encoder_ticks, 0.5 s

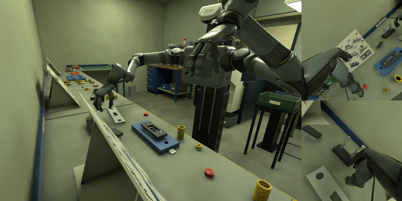R joints 57 69 -68 103 50 -53 57, 661 -243 939, 1 0 -100, 100 4 1, 38, tips 17 19 123, 26 74 125, 6 74 124, -13 40 66. L joints 44 63 -9 119 70 -98 31, 558 252 1183, 0 1 -100, -97 25 0, 96, tips 17 13 122, 29 -106 123, 6 -107 125, -18 -107 121. Torso joints 659. Base. Camera 998 480 1232, -65 -69 -31, -73 68 2
2700,2834,1275,3220,2620,1445,2698,38,17,19,123,26,74,125,6,74,124,-13,40,66,2550,2770,1949,3408,2840,938,2405,96,17,13,122,29,-106,123,6,-107,125,-18,-107,121,659,0,0,2048

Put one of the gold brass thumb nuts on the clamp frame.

2712,2836,1292,3032,2806,1542,2423,40,17,18,123,26,75,124,6,75,124,-13,40,66,2550,2771,1950,3408,2840,937,2405,96,17,13,122,29,-106,123,6,-107,125,-18,-107,121,659,0,0,2048
